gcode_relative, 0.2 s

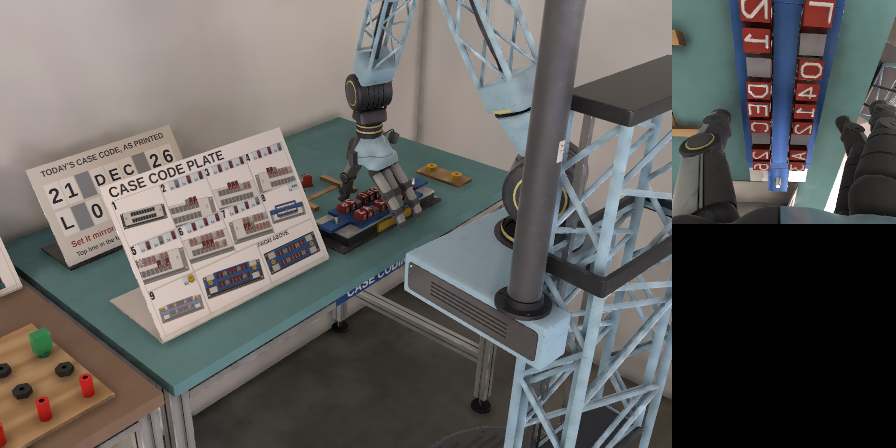R 516 -2 49, -2 -4 -100, -99 -12 2, 148, tips 0 -87 178, 30 114 166, 0 85 180, -30 115 165. Base. Camera -608 1047 830, 67 -56 -48, -64 -77 0

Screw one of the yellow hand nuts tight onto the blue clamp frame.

G91 G1 X0.0 Y0.0 Z0.0 A0.0 B0.0 C0.0 S152.3
M100 (thumb) 0.0 -1.1 -0.8
M100 (index) 0.0 6.0 -5.3
M100 (middle) 0.0 3.5 -0.7
M100 (ring) 0.0 1.2 -1.3
